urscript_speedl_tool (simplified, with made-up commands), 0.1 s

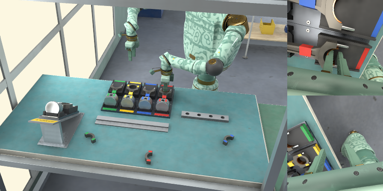R -65 991 1866, 1 100 0, 33 0 94, 50. L 140 1099 1644, 0 100 1, 16 -1 99, 11. Base. Camera 1152, 0 57 82, 100 -1 0

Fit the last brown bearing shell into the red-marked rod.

right: speedl(in_tool([0.000, 0.000, 0.000, 0.00, 0.00, 0.00]), a=5)
right: rq_move(138)
left: speedl(in_tool([-0.002, -0.020, 0.002, 0.00, 0.00, 0.00]), a=5)
left: rq_move(229)
set_base([0.000, 0.000, 0.00])
